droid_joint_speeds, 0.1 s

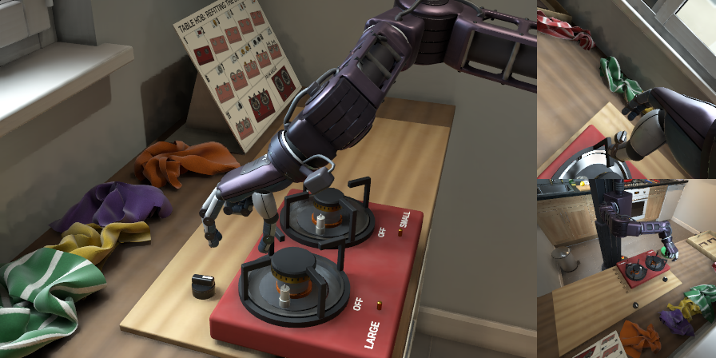R joints 102 32 -104 98 57 -71 87, 592 -81 157, 8 4 -100, 98 -19 8, 47, tips 13 10 105, 20 70 105, 5 69 106, -8 34 55, -18 33 50. Torso joints 584. Base. Camera 559 531 586, 0 -87 -49, -100 0 0

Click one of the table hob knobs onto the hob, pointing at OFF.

[0.26, -0.22, -0.43, -0.51, 0.47, -0.05, 0.26, 0.41, 0.000, 0.000, 0.000, 0.000, 0.000, 0.000, 0.000, 0.000, 0.000, 0.000, 0.000, 0.000, 0.000, 0.000, 0.000, -0.006, 0.000, 0.000, 0.00]
